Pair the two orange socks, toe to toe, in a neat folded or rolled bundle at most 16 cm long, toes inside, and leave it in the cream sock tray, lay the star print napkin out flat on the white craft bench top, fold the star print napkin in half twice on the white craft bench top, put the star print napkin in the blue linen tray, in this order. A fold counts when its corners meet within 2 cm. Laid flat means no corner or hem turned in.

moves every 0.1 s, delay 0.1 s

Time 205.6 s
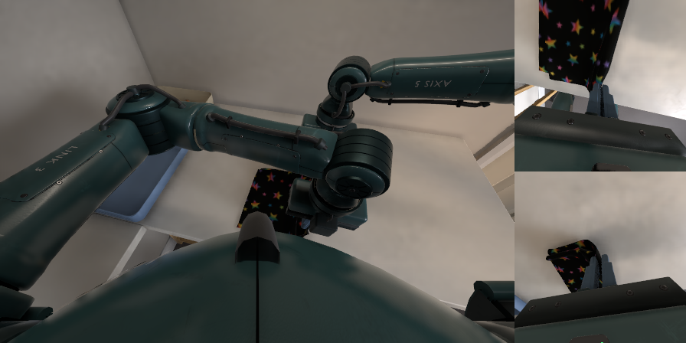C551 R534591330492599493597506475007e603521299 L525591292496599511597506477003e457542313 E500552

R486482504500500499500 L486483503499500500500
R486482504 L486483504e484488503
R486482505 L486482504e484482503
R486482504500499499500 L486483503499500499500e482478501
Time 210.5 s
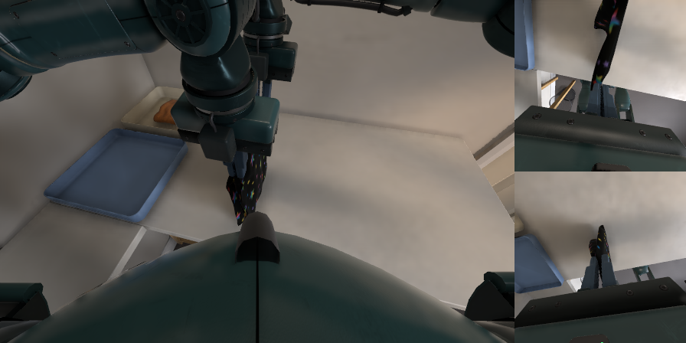C551 R500559338498600491597500476007e569506309 L491558300502600509597500477003e417519309 E500552

R474501506 L474502506
R474501506 L474502505
R474502506 L474502505
R474502506 L475502505
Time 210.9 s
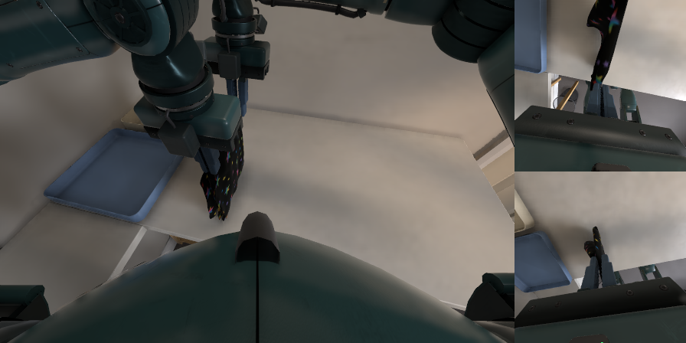C551 R489559340498600491597500476007e557507310 L480559302502600509597500477003e406522305 E500552

R475502505 L475501505
R479501504 L478501505
R487501503 L486501503
hold
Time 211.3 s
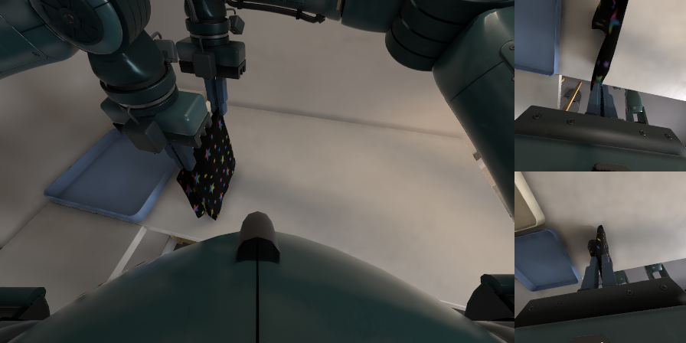C551 R478560343498600491597500476007e545509310 L470560305502600509597500477003e396524298 E500552

hold
hold
hold
hold
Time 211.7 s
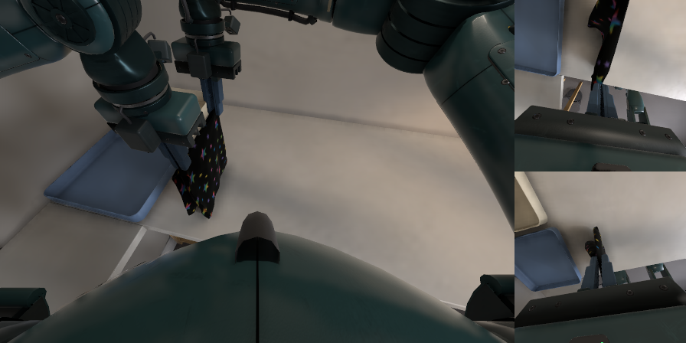C551 R477560343498600491597500476007e544509310 L468560305502600509597500476003e395525298 E500552

hold
R501499501 L501500500
R502499501 L502500500 B500500502
R503500501 L502500501500501500500 B500500504
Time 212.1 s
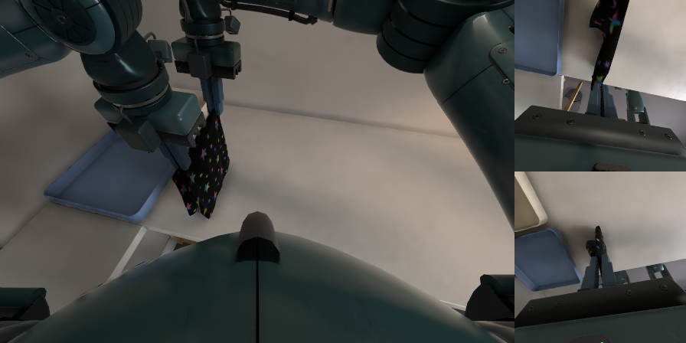C551 R477560343498600491597500476007e544509310 L468560305502600509597500477003e395525298 E500552

R505500501500501500500 L503500501 B499500505
R506500502 L504500502500501500500 B499501506
R507500502501502500500 L505500502500502500500e503496502 B499501507
R507500502 L505500502 B500501508
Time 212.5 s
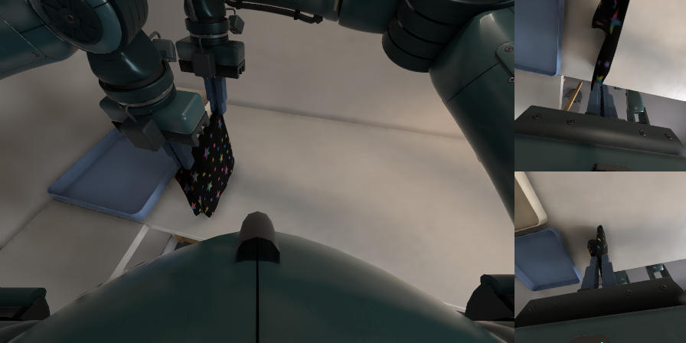C551 R479560343498600491597500475007e545509310 L470560306502600509597500476003e396525298 E500552

R509500502500502500500 L507500502500502500500 B499501510
R511500503499502500500 L508500503500502500500 B499501511
R512500502500502500500 L508500503499502500500 B499501512
R513500502500503500500 L509500503499503500500 B499501513
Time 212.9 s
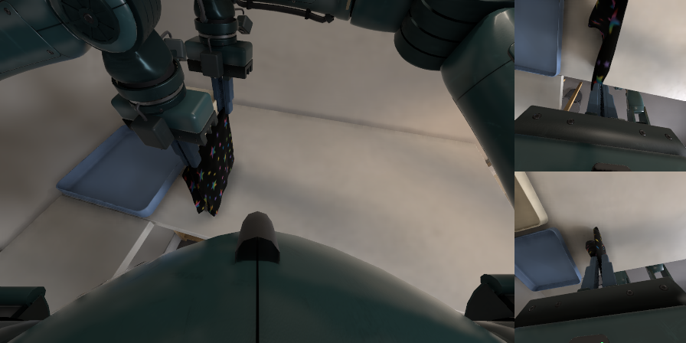C551 R483560344498600492596500472007e549509311 L473560307502600509596500472003e398524300 E500552

R514499503500503500500 L510500504500503500500 B499502514
R514499503500503500500 L510500504500503500500 B499502515
R516500503500503499500 L511500504500503500500 B499502517
R517500503500504499500 L512500504500503500500 B498502518
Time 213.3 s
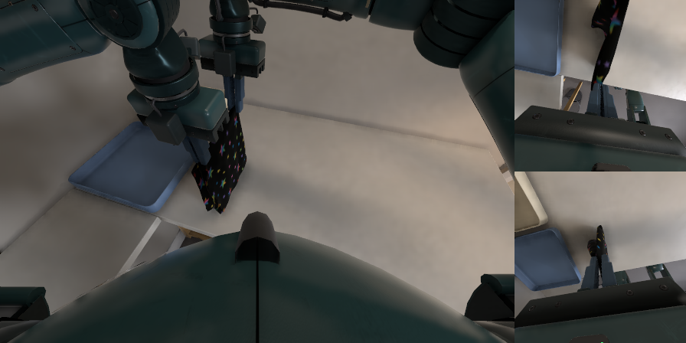C551 R489560345497600492595500468007e555508311 L477560308502600508595500468003e402523303 E500552

R518500503500504500500 L513500504500504500500 B498502518
R518500502500504500500 L513500504500504500500 B498502519
R520500502500504500500 L514500504500504500500 B498502520
R520500502500504500500 L515500504500504500500 B498502521
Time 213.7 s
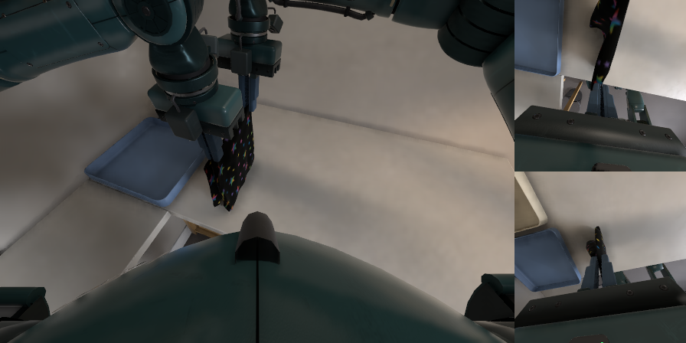C551 R496560347497600492593500463007e562508311 L482560310503600508593500463003e408523306 E500552

R521500502500504500500e518496497 L516500503500505500500 B498502522
R522500502500504500500 L516500504500505500500 B498503522
R522499501500505500500 L516500504500504500500 B498503523
R522500501500505500500 L516500503500504500500 B498503523
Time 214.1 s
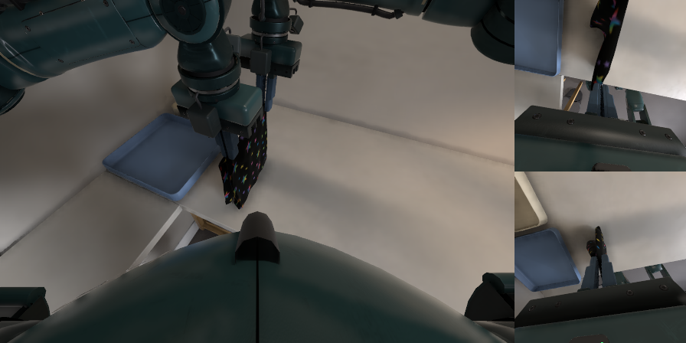C551 R505561347496600492590500457007e570507309 L489560312503600508590501457003e414523309 E500552

R523500501500505500500 L518500503500505500500 B498502524
R524500500500505500500 L518500503500505499500 B498502524
R524499499500505500500 L518500502500505499500 B498503525
R524500499500505500500 L518500502500505500500 B498503525
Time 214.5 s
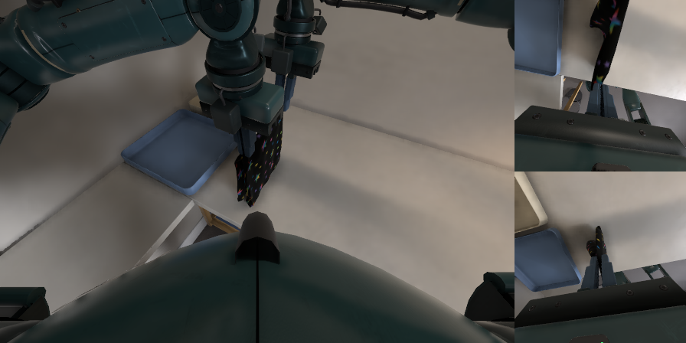C551 R515561347496600493587500450007e579507307 L496560313504600508587500451003e421523311 E500552

R524500499500505500500 L518500502500505500500 B498503525
R525500498500505500500 L518500502500505500500 B498503525
R525500498500505500500 L518500501500505500500 B498503526
R524500497499505499500 L518500500500505500500 B498502526
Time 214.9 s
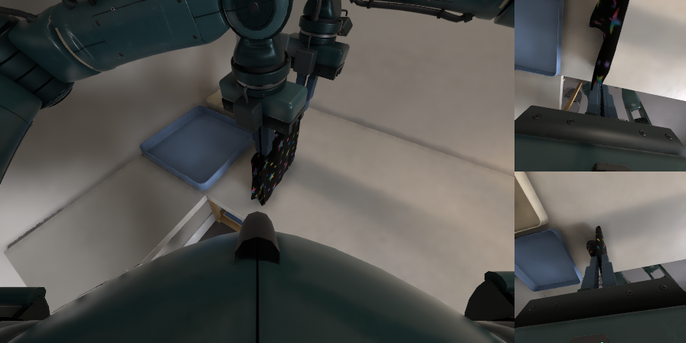C551 R525561347495600493583500444007e588507304 L504561314505600507583500445003e428523313 E500552

R524500497499505499500 L519500500500505500500 B498502525
R524500497500505500500 L519500500500505500500 B497503524
R524499496500505500500 L518500500500505500500 B497503525
R523499495500505500500 L517499499500505500500 B498503525
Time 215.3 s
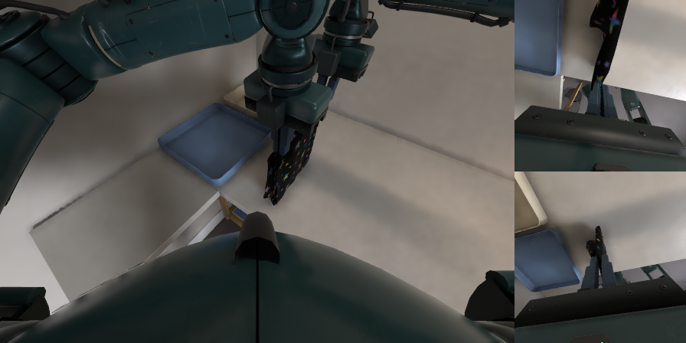C551 R536561345495600493578500438007e596508300 L512561315505600507579500438003e436522314 E500552

R523500495500504500500 L518500499500505500500 B498503524
R523501496500504500500 L518500499500505500500 B498503524
R522500495500505500500e515499487 L517500498500505500500 B498502524
R521499494500505500500 L516500498500504500500 B498502523
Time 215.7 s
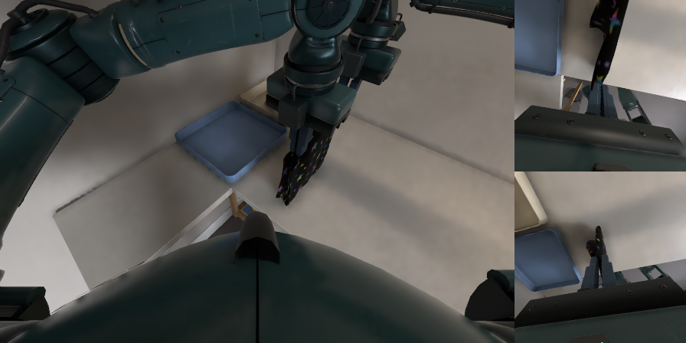C551 R546561343494600493574500433007e603509295 L520560314505600506574500433003e443522314 E500552

R521499494500504500500 L516500499500504500500 B498502522
R520500494500504500500 L515500498500504500500 B498503521
R519500494500504499500 L515500498500504500500 B498503521
R518500494500504499500 L514500498500504500500e512496498 B498502520
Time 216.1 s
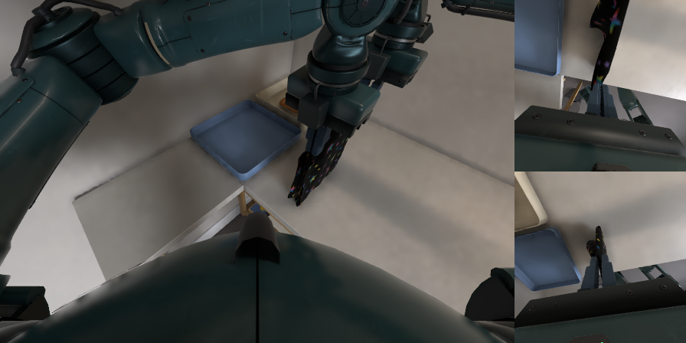C551 R554560341494600494569500428007e610509289 L527560314506600506570500428003e450522314 E500552

R518500494500504500500 L514500497500504500500 B499502519
R517500494500504500500 L514500497500504500500 B499502518
R516500494500503500500 L512500498500504500500 B499502518
R514500494500503500500 L511500498500503500500 B498502517
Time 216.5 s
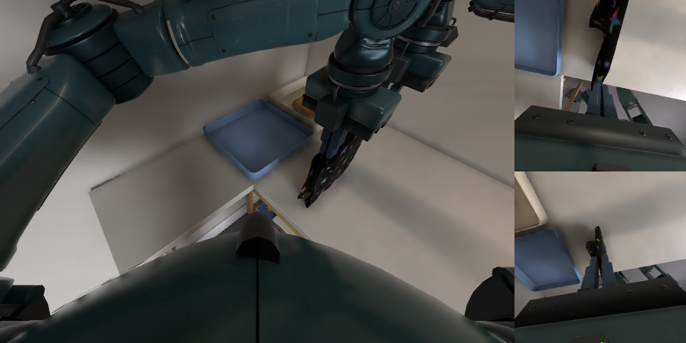C551 R562560338494600494565500424007e615510284 L533560313506600506565500424003e456521313 E500552

R514500495500503500500 L511500497500503500500 B498502515
R513500495500503500500 L510500497500503500500 B499501514
R512500495500503500500 L509500498 B499501513
R511500495 L509500498500502500500 B499501512
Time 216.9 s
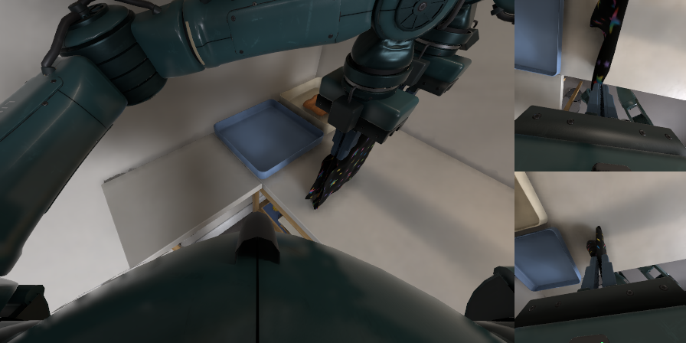C551 R568560336493600495561500421007e619512280 L537560312506600505561500421003e460521312 E500552

R509499495500502500500 L507500497500502500500 B499501511
R508499496500502500500 L506500497500502500500 B499501510
R507500497500502500500 L506500499500502500500 B499501509
R507500497 L505500499500502500500 B499501507
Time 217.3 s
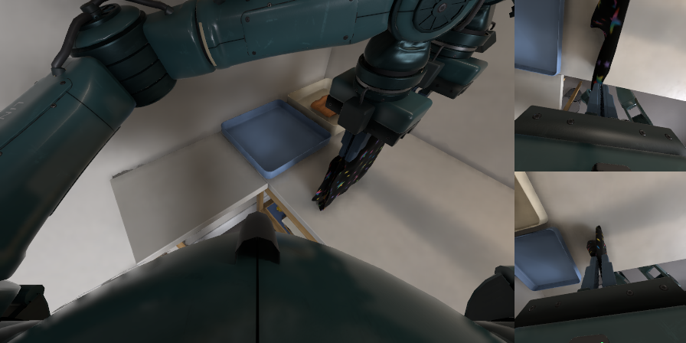C551 R572560334493600495559500419007e621513277 L541560311507600505559500419003e463521311 E500552

R505500498500501500500 L504500498 B500501506
R504500499 L503500499 B500501505
R503500499 L502500500500501500500
R502500499500501499500 L501500499 B500500502
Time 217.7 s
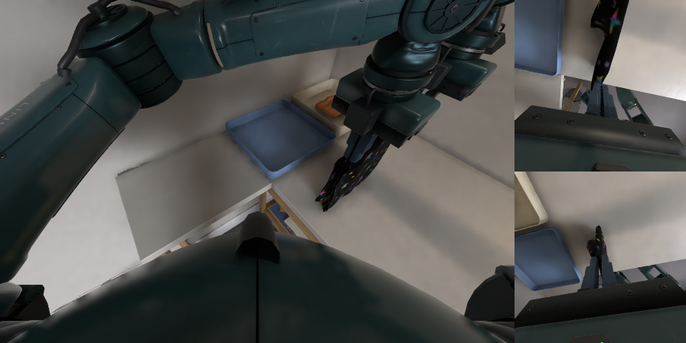C551 R574560333493600495557500418007e623514275 L543560310507600505558500418003e465520311 E500552

hold
R500500500500500500500 L500500500
hold
hold
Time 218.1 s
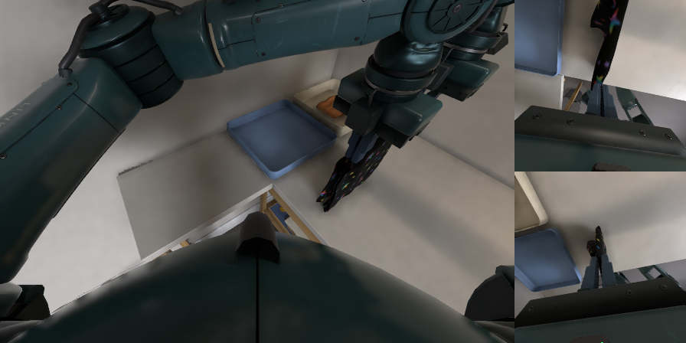C551 R575560333493600495557500418007e623514274 L543560310507600505557500418003e466520311 E500552

hold
hold
L500500500
hold
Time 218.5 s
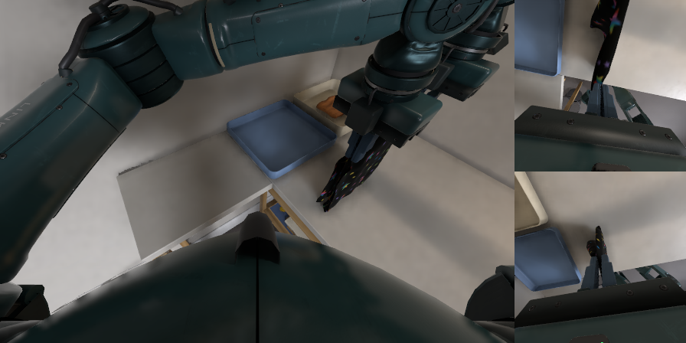C551 R575560333493600495557500418007e623514274 L543560310507600505557500418003e466520311 E500552

hold
R495498507502500501500 L495498507502500500500
R490496514503500502500 L490496514505499500500
R487495518504501503500 L487496518506499501500
R487496518504501503500 L487496518506499501500
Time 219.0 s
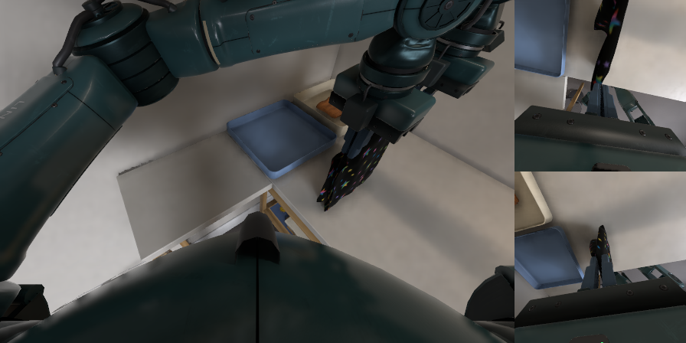C551 R573560335492600497557503418007e622513276 L541559313507599509557503418003e463520311 E500552

R488497518505500503500 L487496518506499500500
R487497518505500503500 L487497519506499500500
R487496519505501503500 L487498520506500501500
R487497520505501503500 L488498519507500501500
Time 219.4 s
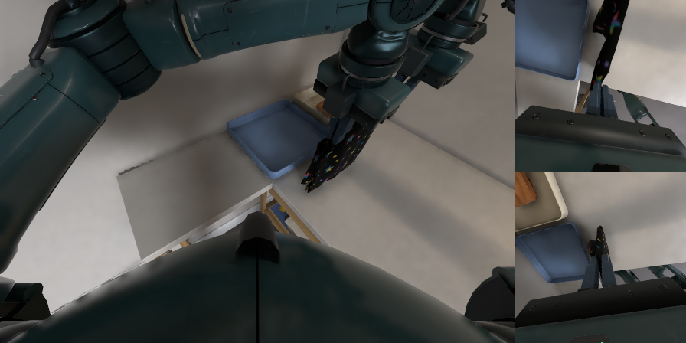C551 R567558343487599504556510418007e619512280 L536558321506598518559511420003e458518312 E500552

R486499520505500504500 L487498519506499501500
R486500520505500504500 L486498519506499502500
R486500520505501503500 L485499520505499503500
R485500520505501503500 L485499521505498503500
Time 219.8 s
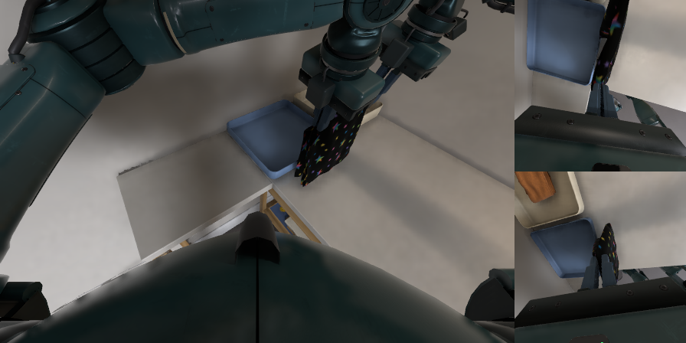C551 R561557352482598511555519418007e615512285 L530557329504596526559519421003e454517313 E500552

R485500522506500504500 L485500522505498504500
R485500522506500504500 L486500521505499504500
R486500522505501504500 L486500521505499504500e492494499
R486499521505501503500e490498509 L485500522506499503500
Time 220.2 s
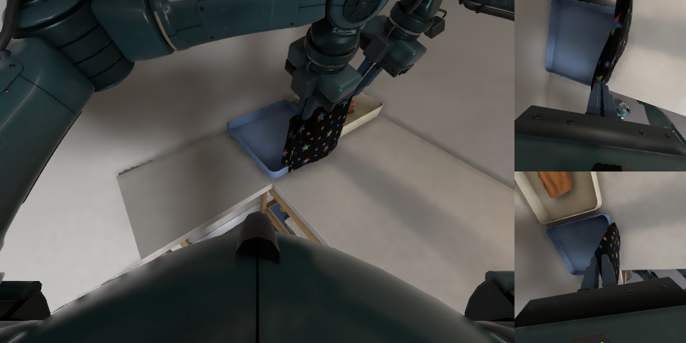C551 R555557361477596518553528420007e611513289 L524557338499594533559528424003e450516313 E500552

R485500521505501503500 L485499522506499503500
R485500521506501504500 L485499521505499504500
R485501522506500504500 L486499521505498504500
R486499522507500504500 L486499521506498504500
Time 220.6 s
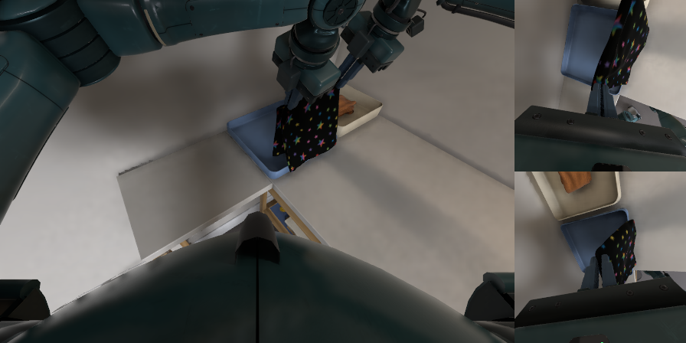C551 R549557370473593525550536421007e607513294 L517557347493591541558536428003e447515313 E500552

R485499521507501504500 L485499521507499504500
R485499521506501505500 L484499521506499504500
R485500522506501505500 L485500521506498504500
R486500522506501504500 L486500521506498504500
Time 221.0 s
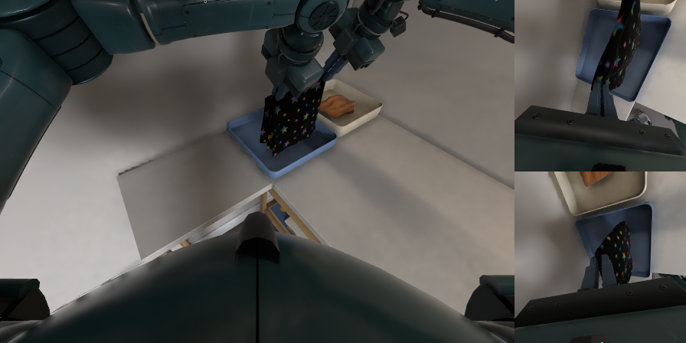C551 R542557379468588534547546425007e602515298 L511557356487587548558546432003e445514313 E500552

R487499521506501504500 L486500521506499504500
R487499520506500504500 L485500522506499504500
R486499520506500504500 L485500521506499504500
R485499520506501503500 L485499519505499504500
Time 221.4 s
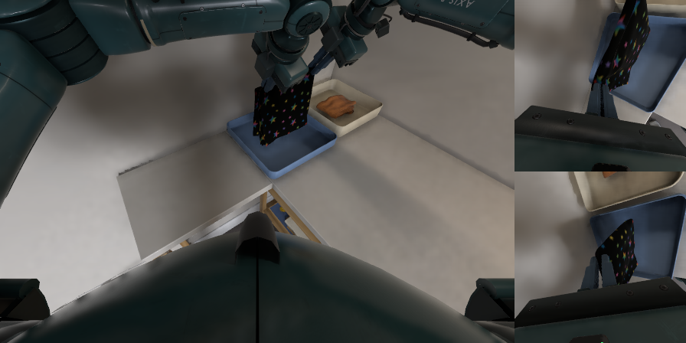C551 R536557388463583541543555429007e598517302 L505557366481581555556555438002e444514313 E500552

R485498520505501503500 L486498519504499503500
R486498520505501503500 L487499519504499503500e498497499
R487499519504501503500 L487499519504499503500
R487498518504500503500 L487498519504499503500
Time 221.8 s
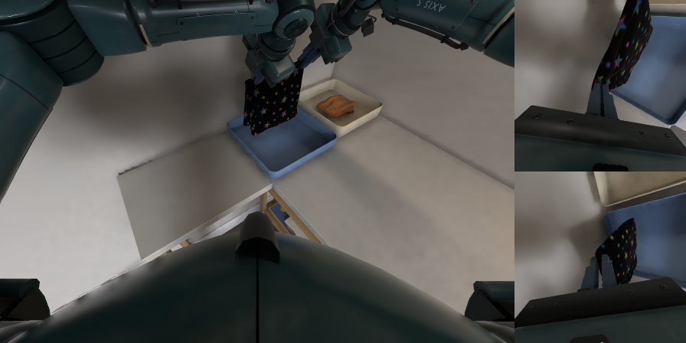C551 R530556397459578548540562432008e591519306 L499556374477576560554562443002e442514313 E500552

R487497518504500503500 L487498518504499502500
R488497518504501502500 L486498518504499502500
R489498517504501502500 L487498518504499502500
R490498515504500502500 L489498516504499503500
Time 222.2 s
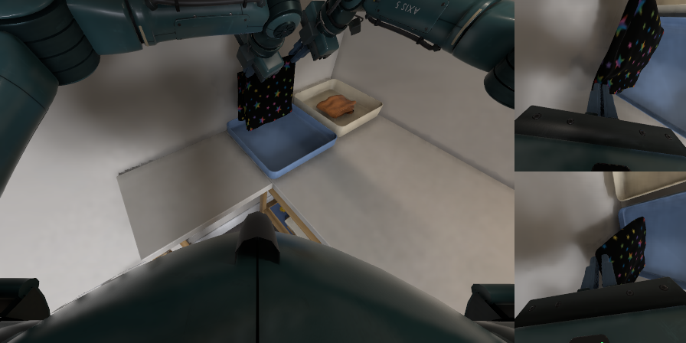C551 R525556404457574551537567435008e584521309 L494556381473572564553566447002e441514313 E500552

R494499510503500502500 L494499509
hold
R501499500
hold
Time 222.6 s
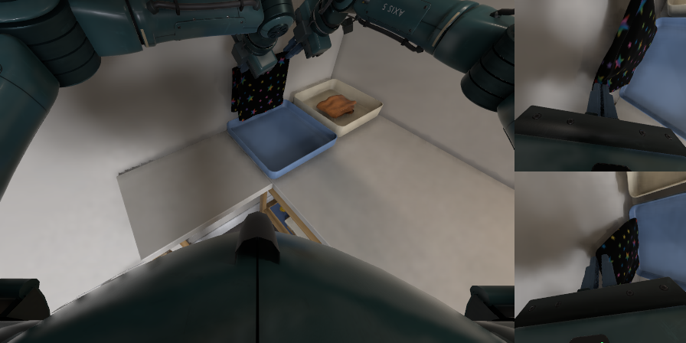C551 R522555409455570555535570438008e580523311 L490555386471569566551570450002e441515313 E500552

hold
hold
hold
hold
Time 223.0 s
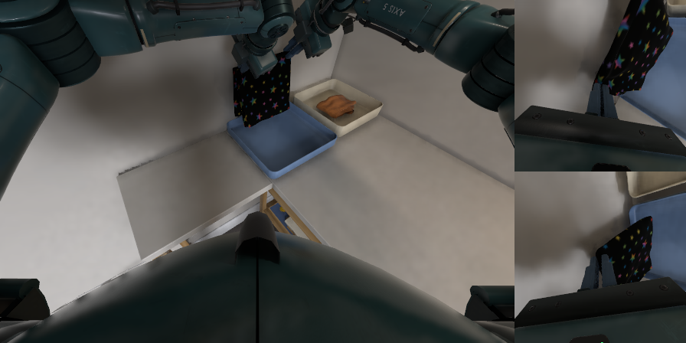C551 R522555409455570555535571438008e580523311 L490555386471569566551570450002e441515313 E500552

hold
hold
hold
hold
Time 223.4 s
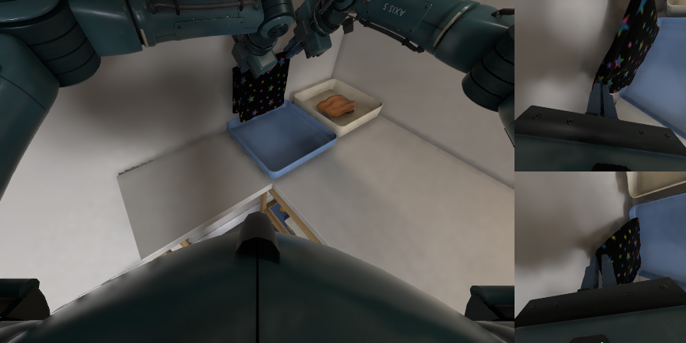C551 R522555409455570555535570438008e580523311 L490555386471569566551570450002e441515313 E500552

hold
hold
hold
hold
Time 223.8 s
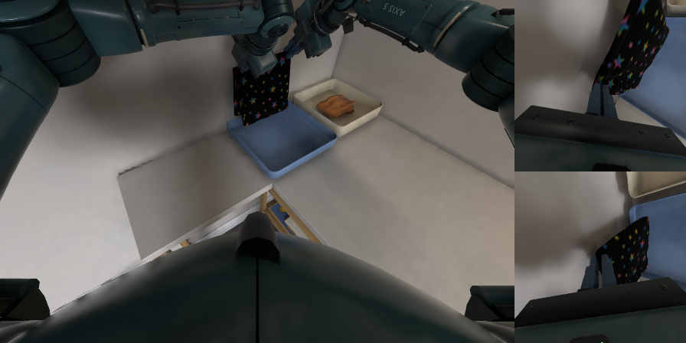C551 R522555409455570555535570438008e580523311 L490555386471569566551570450002e441515313 E500552

hold
hold
hold
hold
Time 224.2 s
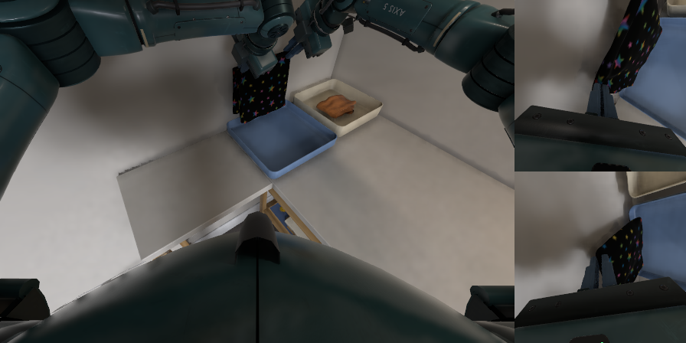C551 R522555409455570555535570438008e580523311 L490555386471569566551570450002e441515313 E500552

hold
hold
hold
hold
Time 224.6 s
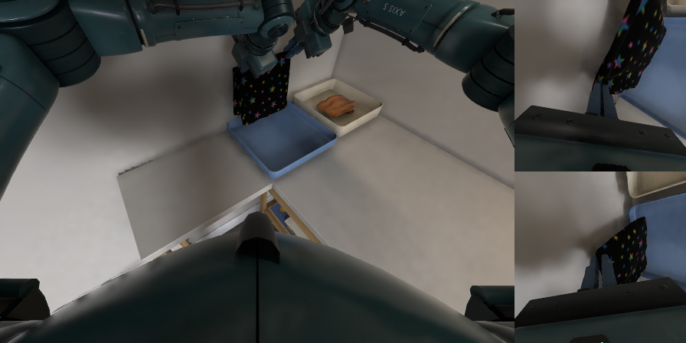C551 R522555409455570555535570438008e580523311 L490555386471569566551570450002e441515313 E500552

hold
hold
hold
hold
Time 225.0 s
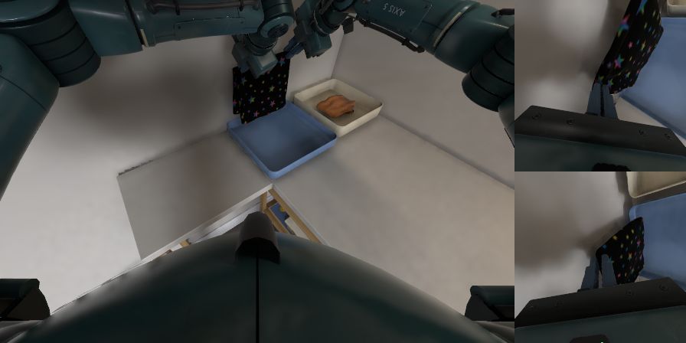C551 R522555409455570555535570438008e580523311 L490555386471569566551570450002e441515313 E500552

hold
hold
R499502502 L498502502
R497505504 L497505504
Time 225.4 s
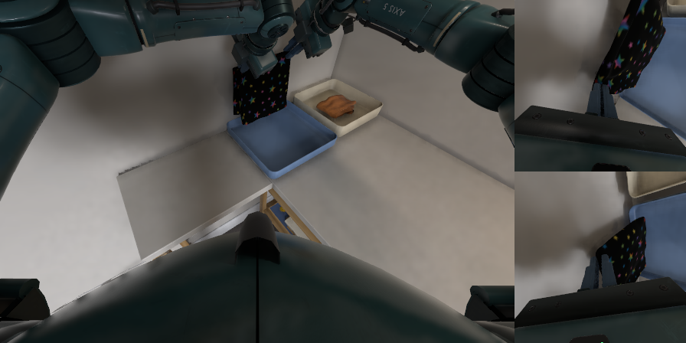C551 R522555409455570555535570438008e580523311 L490555386471569566551570450002e441515313 E500552

R496507506 L496507505
R496506505 L497506505
R498504503 L498504503
R500503501 L500503500
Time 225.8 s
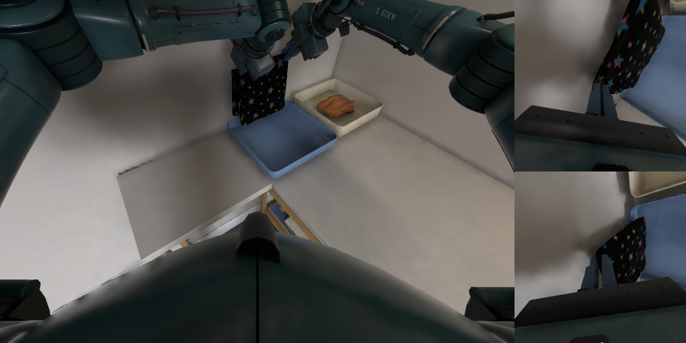C551 R521557411455570555535570438008e577524312 L489557388471569566551570450002e441516313 E500552

R502502498 L502503498
R503503496 L502503496
R504503495 L504503494
R504503494 L504503494
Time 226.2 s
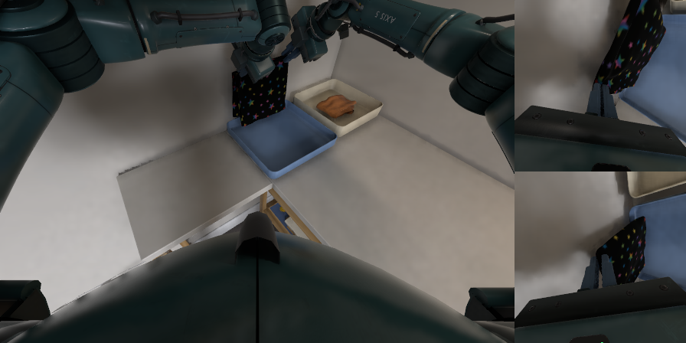C551 R521558410455570555535571438007e578525312 L490559387471569566551570450002e441517313 E500552

R504503494 L504503494
R504503495 L503504494
R504504494 L504504494
R505505493 L505505494
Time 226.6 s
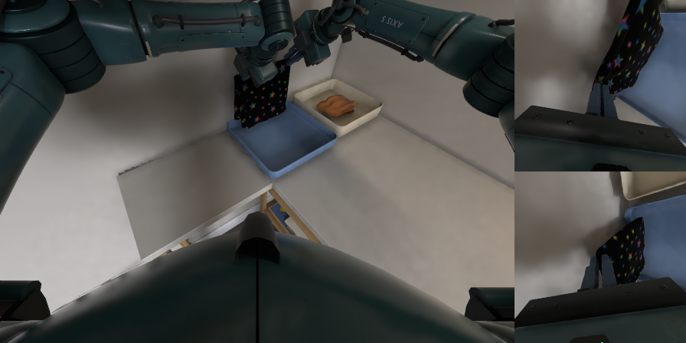C551 R523560408455570555535571438008e582525310 L491560385471569566551570450002e441517313 E500552

R506505492 L506505493
R506506492 L505506492
R506508492 L505508492e502499500
R505508492 L505509493
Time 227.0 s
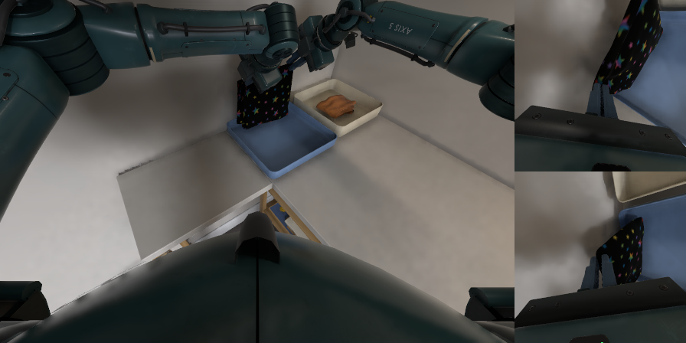C551 R525562405455570555535571438008e587525309 L493562382471569566551570450002e442518314 E500552

R504505495 L504505495
hold
L500500500
hold
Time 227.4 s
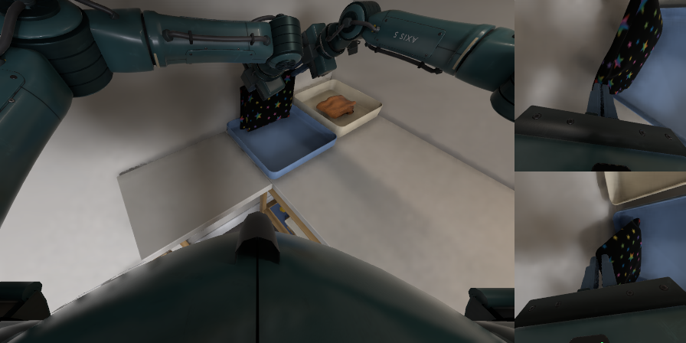C551 R527565402455570555535571438008e590526307 L495565380471569566551570450002e443518314 E500552

hold
hold
hold
R499499501
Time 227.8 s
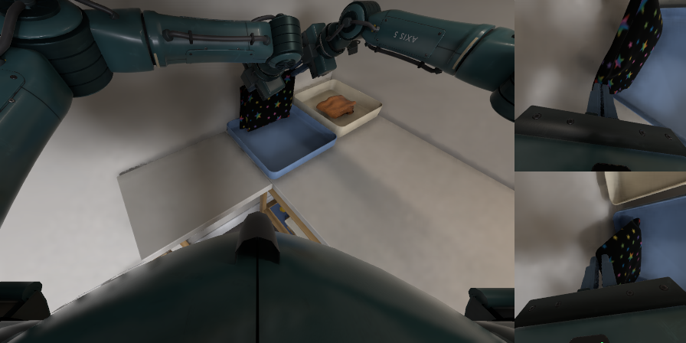C551 R527565402455570555535570438008e590526307 L495565380471569566551570450002e443518314 E500552

hold
hold
hold
hold
R503505496 L503504496
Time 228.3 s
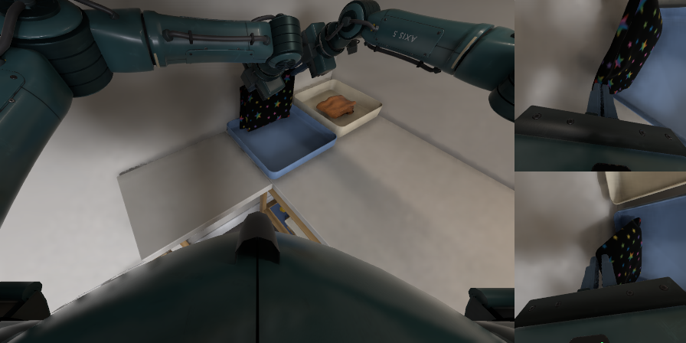C551 R526564403455570555535570438007e590526307 L495565380471569566551570450002e443518314 E500552

R506509491 L505509492
R507512489 L507511489
R507513489 L508511489
R506514489 L508512489499500501500
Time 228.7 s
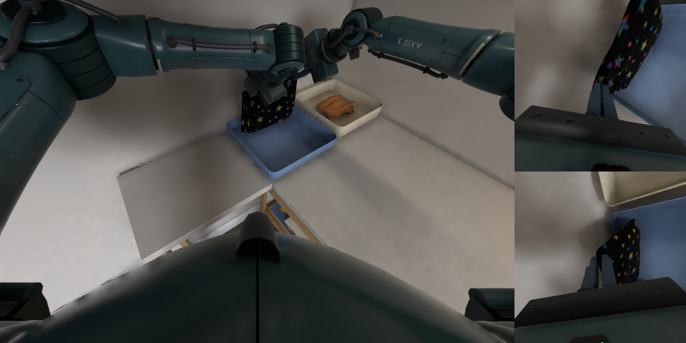C551 R528567400455570555535571438007e594526306 L497568377471569566551570450002e443520314 E500552

R507513489e511500494 L507513489
R508513489 L507514489
R508513489 L508514490
R508515489499500499500 L508514489499500500500
